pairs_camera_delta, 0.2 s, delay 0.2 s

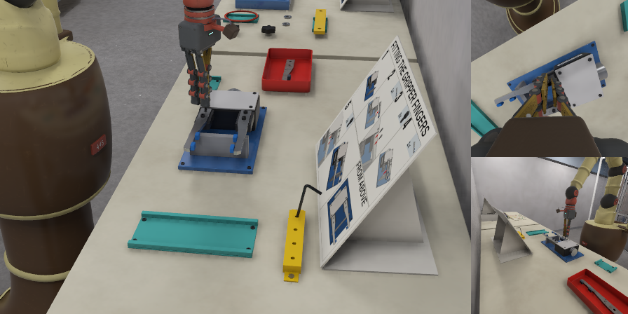R -73 -136 1405, 1 86 50, 52 -43 74, 8. Base. Camera 691, -1 -86 -50

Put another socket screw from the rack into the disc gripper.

position x=+0 y=+1 z=+1 grip=-1 | base forward=+0 left=+0 turn_left=+0.0
